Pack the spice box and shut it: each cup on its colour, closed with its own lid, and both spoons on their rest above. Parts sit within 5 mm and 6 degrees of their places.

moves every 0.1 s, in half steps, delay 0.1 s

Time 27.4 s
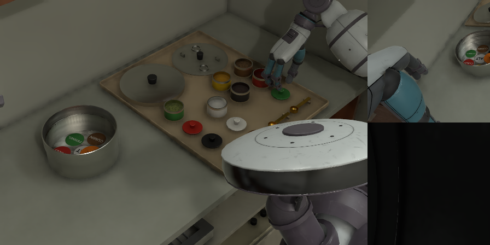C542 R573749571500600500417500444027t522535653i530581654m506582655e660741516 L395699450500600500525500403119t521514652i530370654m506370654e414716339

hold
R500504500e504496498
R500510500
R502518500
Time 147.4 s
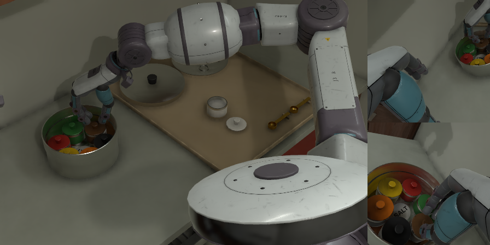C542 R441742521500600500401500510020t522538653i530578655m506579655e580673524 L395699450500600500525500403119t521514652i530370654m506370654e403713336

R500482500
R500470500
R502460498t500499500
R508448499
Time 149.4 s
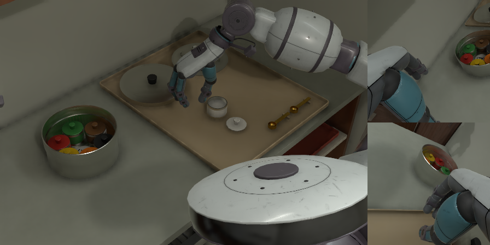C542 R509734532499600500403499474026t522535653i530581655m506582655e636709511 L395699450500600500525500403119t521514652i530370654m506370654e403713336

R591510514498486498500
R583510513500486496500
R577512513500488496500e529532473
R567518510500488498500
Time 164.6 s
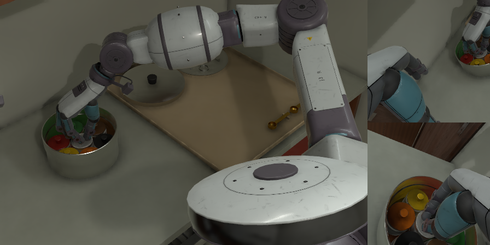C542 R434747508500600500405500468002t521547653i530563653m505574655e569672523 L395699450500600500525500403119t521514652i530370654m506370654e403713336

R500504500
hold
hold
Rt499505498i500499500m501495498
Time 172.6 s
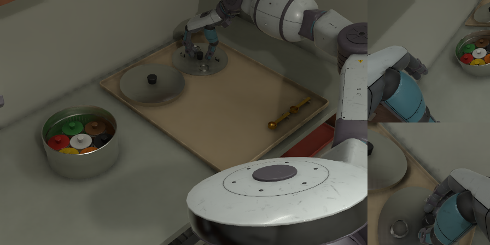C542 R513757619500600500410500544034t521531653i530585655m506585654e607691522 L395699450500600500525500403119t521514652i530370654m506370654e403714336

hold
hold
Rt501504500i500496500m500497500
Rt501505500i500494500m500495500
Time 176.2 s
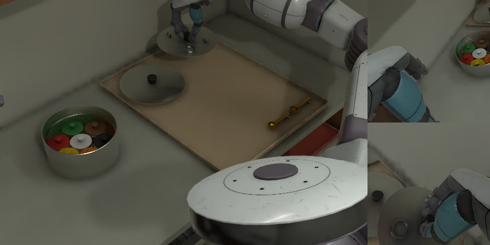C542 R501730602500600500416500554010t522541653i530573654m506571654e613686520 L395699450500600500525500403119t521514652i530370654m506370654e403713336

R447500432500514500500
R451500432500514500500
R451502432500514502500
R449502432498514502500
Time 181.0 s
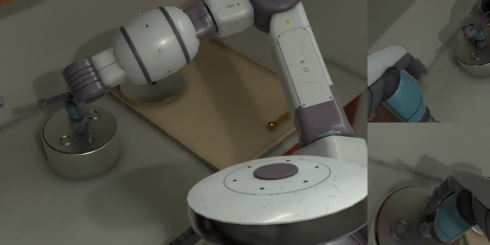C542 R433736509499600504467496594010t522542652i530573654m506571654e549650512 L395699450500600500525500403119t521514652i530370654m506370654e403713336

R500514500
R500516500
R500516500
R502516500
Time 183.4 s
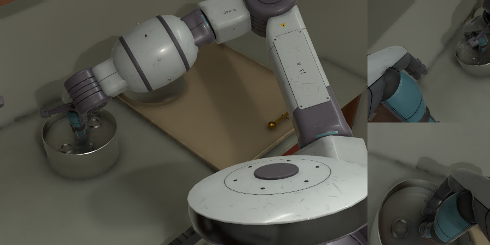C542 R433743509499600504467496594012t522541653i530575655m505571655e548654514 L395699450500600500525500403119t521514652i530370654m506370654e403713336

R500496500t500499500m500502500
R500492500t500495500i500504500m500506500
R498488500t499490500i500509499m501512499
R500486500t499490500i500510499m501512500
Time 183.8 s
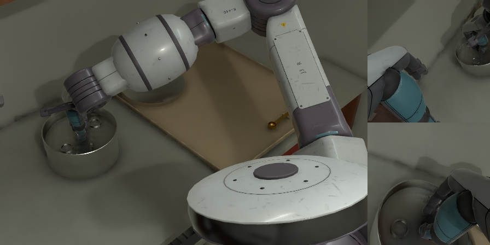C542 R433742509499600504467496594019t522537653i530578655m505575655e548653514 L395699450500600500525500403119t521514652i530370654m506370654e403713336

R500484500t499495500i500506500m500508500
R500480498
R500474498
R500470498
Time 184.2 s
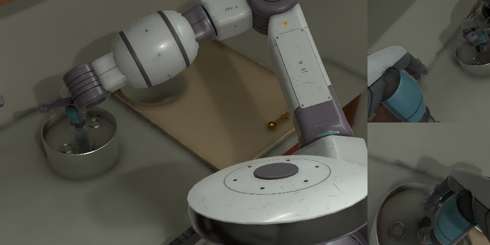C542 R433739509499600504467496594035t521530653i530586655m506585654e548652513 L395699450500600500525500403119t521514652i530370654m506370654e403713336

R500466500
R500468500
R500472500
R500482500
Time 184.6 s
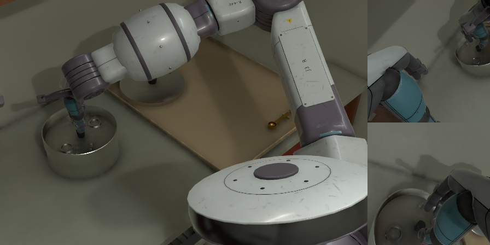C542 R433732509499600504467496594035t521530653i530586655m505586654e550649512 L395699450500600500525500403119t521514652i530370654m506370654e403713336

hold
hold
hold
R508498503t500503500i500496500m500497500
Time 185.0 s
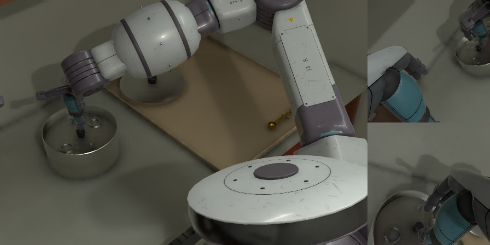C542 R433731509499600504467496594035t521530653i530586655m505586654e550648512 L395699450500600500525500403119t521514652i530370654m506370654e403713336

R518496504498498500500i500498500m500499500
R531494508t501509498i500494498m500497499
R545492511496496500500t500502500i500498500m500498500
R563490515496494500500t500503500i500497500
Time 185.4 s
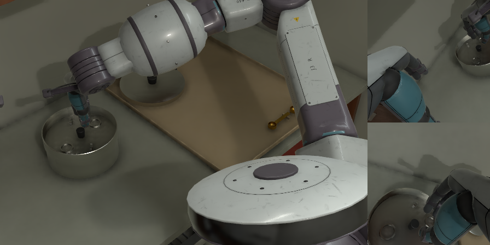C542 R436730509499600503466496594029t522534653i530582654m505584654e554649513 L395699450500600500525500403119t521514652i530370654m506370654e403713336

R579490517496492500500t500508498i499494499m500497499e594526521
R591494518496492500500t500499500i500501500m500499500
R596496523496492498500t500497501i500502501
R596498525498490498500i500504501
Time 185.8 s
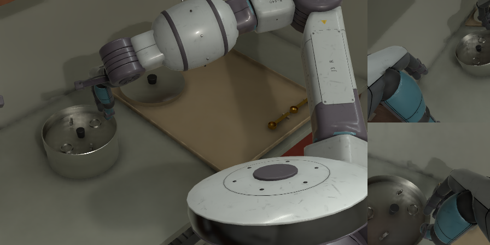C542 R451728513499600501462499592018t522540651i530577653m506581654e572653517 L395699450500600500525500403119t521514652i530370654m506370654e403714336

R598504523498490498500
R596508521498490500500
R594510523498492500500e612584505
R596512523500492498500
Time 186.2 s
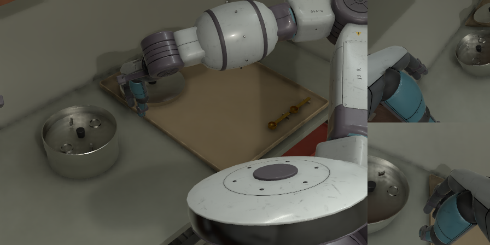C542 R470729517499600500455500589026t522535653i530581654m505581654e596664519 L395699450500600500525500403119t521514652i530370654m506370654e403714336

R596514523500492498500
R594510523500492498500
R594508523500492498500
R594508525500492498500
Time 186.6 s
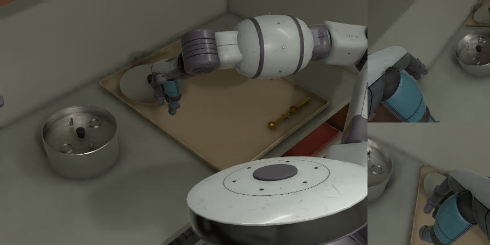C542 R492731523499600500450500586026t522535653i530581654m505581654e618685518 L395699450500600500525500403119t521514652i530370654m506370654e403714336

R594508525498492498500
R596508525498492498500
R596506523500492498500e562628451
R596508521500490498500
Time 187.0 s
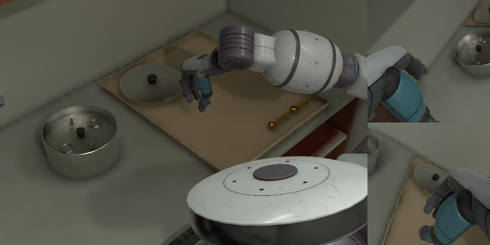C542 R511733528499600500445500583026t522535653i530581654m505581654e634713511 L395699450500600500525500403119t521514652i530370654m506370654e403714336

R596510521500490498500
R594510523500492498500
R594508525500492498500
R594506525500492498500e531572443
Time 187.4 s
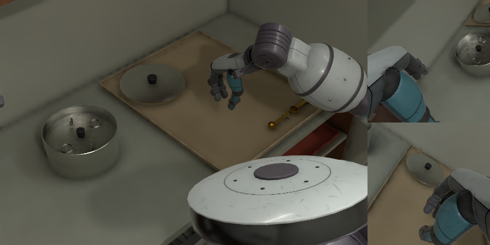C542 R528734531499600500440499580026t522535653i530581654m505581654e644738499 L395699450500600500525500403119t521514652i530370654m506370654e403714336

R596506525498492498500
R596506525500492498500
R594506525500492498500
R590508524500492498500
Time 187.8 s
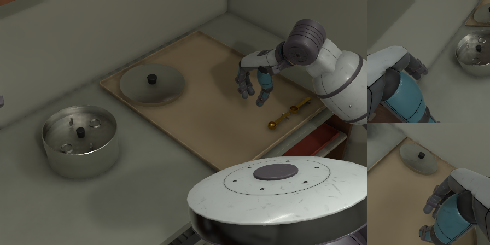C542 R547736536499600500435499576026t522535653i530581654m505581654e649752487 L395699450500600500525500403119t521514652i530370654m506370654e403714336

R584510522498492498500
R570520518498492498500
R555534514
R531544510
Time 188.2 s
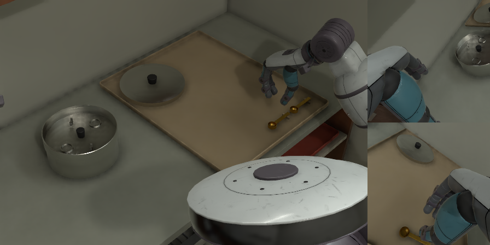C542 R565739541499600500430500572026t522535653i530581654m505581654e652761478 L395699450500600500525500403119t521514652i530370654m506370654e403714336

R513548506
R502544502
R500536500
R500526500
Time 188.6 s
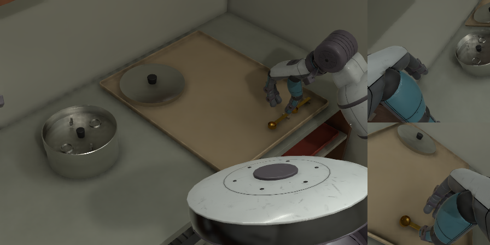C542 R568747542500600499430501572026t522535653i530581654m505581654e654767471 L395699450500600500525500403119t521514652i530370654m506370654e403714336

R500516500
R500508500
hold
hold
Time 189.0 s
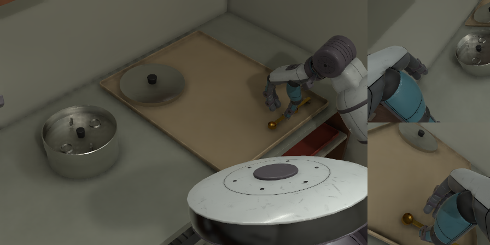C542 R568751542500600499430501572026t522535653i530581654m505581654e654768469 L395699450500600500525500403119t521514652i530370654m506370654e403714336

hold
R500504500
R502508498
R502512498500502500500
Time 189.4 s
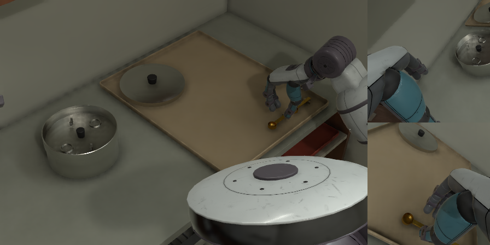C542 R568752542500600500430501572026t522535653i530581654m505581654e654769469 L395699450500600500525500403119t521514652i530370654m506370654e403713336

R502512498
R502514498
R500516498
R500518498
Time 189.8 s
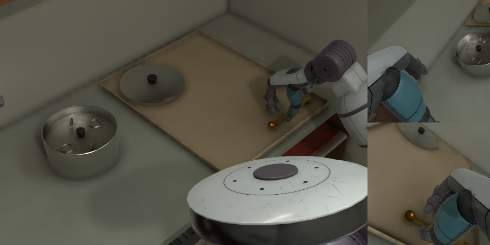C542 R569754541500600500431500572026t522535653i530581654m505581654e655770467 L395699450500600500525500403119t521514652i530370654m506370654e403714336

R500516500500502500500
R502512500
R500510500
R500508500
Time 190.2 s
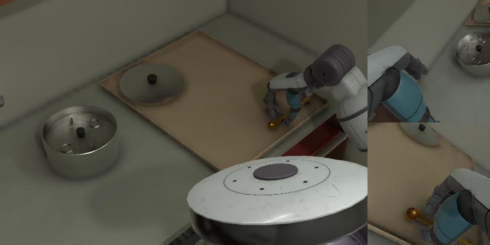C542 R569757541500600499432501573026t522535653i530581654m505581654e655771465 L395699450500600500525500403119t521514652i530370654m506370654e403714336

R500506500
hold
hold
hold
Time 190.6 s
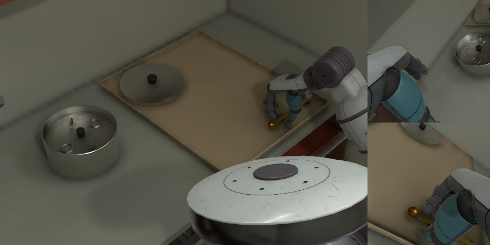C542 R569758541500600499432500573026t522535653i530581654m505581654e655772464 L395699450500600500525500403119t521514652i530370654m506370654e403714336

R500500500t500504500i500497500m500497500
Rt500506500i500495500m500496500
R500502500m500495500
Rt500505500i500495500m500495500
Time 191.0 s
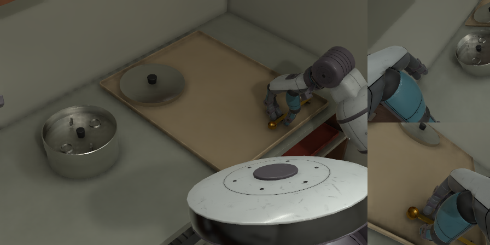C542 R569758541500600500431500573019t522539653i530578655m506578654e655772464 L395699450500600500525500403119t521514652i530370654m506370654e403714336

Rt500504500i500495500m500495500
Rt500504500i500495500m500495500
Rt500504500i500495500m500495500
Rt499504500i500495500m500495500
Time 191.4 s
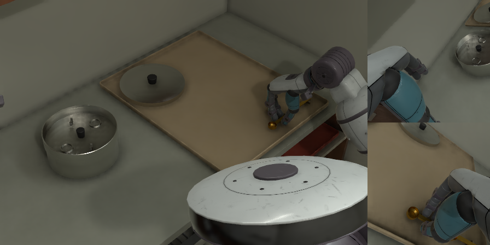C542 R569759541500600500431500573009t522543653i530572655m505572654e655772464 L395699450500600500525500403119t521514652i530370654m506370654e403714336

Rt500501500i500499500m501500500
Rt500504498i500498498m500500499
Rt501508497i500496498m500499499
Rt501509497i500495498m500497499
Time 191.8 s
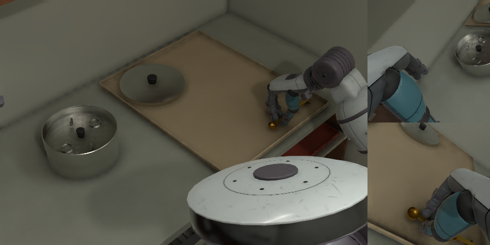C542 R569759541500600500431500573007t522544653i530571654m506572654e655772464 L395699450500600500525500403119t521514652i530370654m506370654e403714336

hold
hold
hold
hold
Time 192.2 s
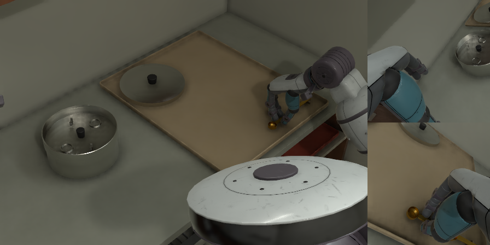C542 R569759541500600500431500573006t522545653i530571654m506571655e655772464 L395699450500600500525500403119t521514652i530370654m506370654e403714336

hold
hold
hold
hold
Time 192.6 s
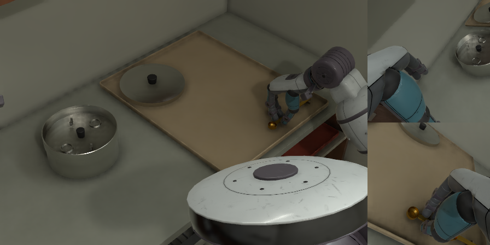C542 R569759541500600500431500573006t522545653i530571654m506571655e655772464 L395699450500600500525500403119t521514652i530370654m506370654e403714336

R500498500
R500496500
R502492500
R502488500
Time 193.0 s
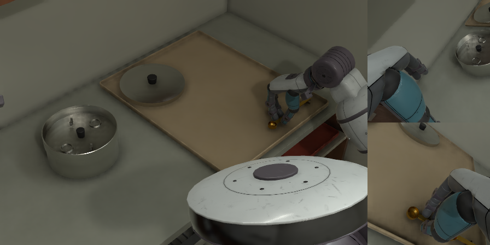C542 R569758541500600500431500573006t522545653i530571654m506571655e655772464 L395699450500600500525500403119t521514652i530370654m506370654e403714336

R500484500
R498480500
R500480500
R502480500
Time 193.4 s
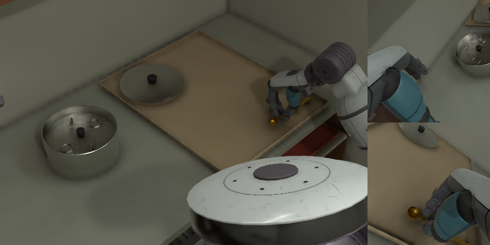C542 R569755541500600500431500573006t522545653i530571654m506571655e655771466 L395699450500600500525500403119t521514652i530370654m506370654e403714336

R502482500
R500484500
hold
R500496500
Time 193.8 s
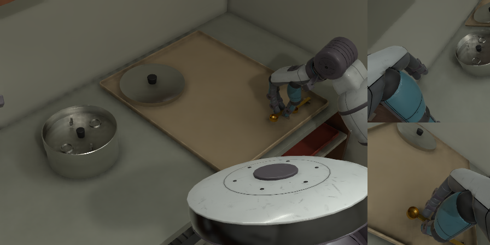C542 R569751541500600500431500573006t522545653i530571654m506571655e655769468 L395699450500600500525500403119t521514652i530370654m506370654e403714336

hold
hold
hold
R498494498
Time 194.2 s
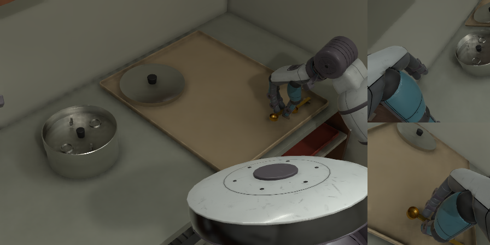C542 R569751541500600500431500573006t522545653i530571654m506571655e655769468 L395699450500600500525500403119t521514652i530370654m506370654e403714336

R494486497
R492474499
R490466499500502500500
R484454498500504500500
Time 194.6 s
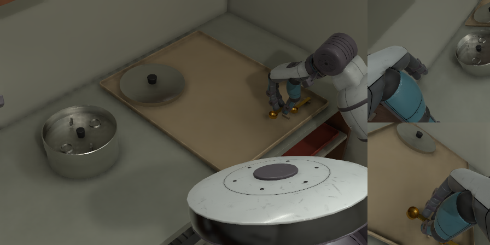C542 R568748541500600500432500573006t522545653i530571654m506571655e654767470 L395699450500600500525500403119t521514652i530370654m506370654e403714336

R476448495500504500500
R461446490500504500500
R443452484500506500500
R428468478500512500500
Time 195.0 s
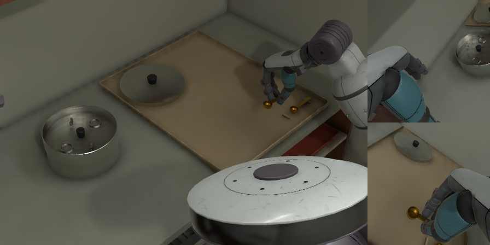C542 R562737539500600500434500575006t522545653i530571654m506571655e652761478 L395699450500600499525500403119t521514652i530370654m506370654e403713336

R420484477500516500500
R414492474500516500500
R414492474500514502500
R415494472502514502500
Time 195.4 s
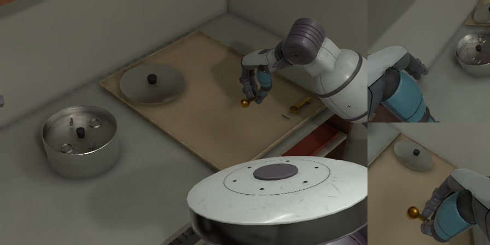C542 R546734534501600499442501581006t522545653i530571654m506571655e649751489 L395699450500600499525500403119t521514652i530370654m506370654e403713336

R415494472502514502500
R415492472500512500500
R415492472500512500500
R415494472500512502500
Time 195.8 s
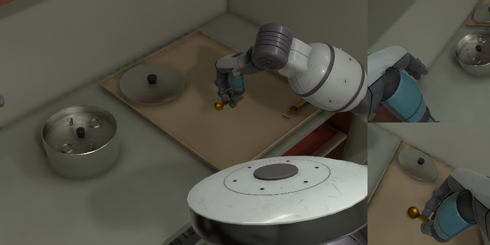C542 R529732529501600500450501587006t522545653i530571654m506571654e643736500 L395699450500600499525500403119t521514652i530370654m506370654e403713336

R413494472500514502500
R413494472500514502500
R415494470500514502500
R415494470500512502500t501507498m500497498
